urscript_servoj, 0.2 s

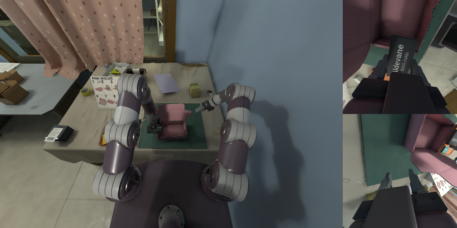R joints 17 61 7 73 44 52 107, 561 -219 909, 11 53 -84, -43 78 44, 48. L joints -11 57 -6 117 -4 12 -71, 426 124 862, 0 1 -100, -100 -8 0, 61. Torso joints 758. Base. Head 0 54. Camera 17 -1 1624, 58 0 -81, 0 -100 0
servoj([0.3047, 1.0583, 0.1294, 1.2692, 0.7612, 0.9070, 1.8686]) # right
rq_move(126) # right
servoj([-0.1835, 0.9900, -0.1122, 2.0479, -0.0630, 0.2147, -1.2430]) # left
rq_move(88) # left
set_torso([0.758])
set_base([0.000, 0.000, 0.0000])
set_head([0.0011, 0.9501])

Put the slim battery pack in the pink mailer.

servoj([-0.3282, 1.0329, -0.1314, 1.9330, -0.0185, 0.3060, -1.1509]) # left
rq_move(119) # left
set_base([0.000, 0.000, -0.0004])
set_head([0.0002, 0.9481])
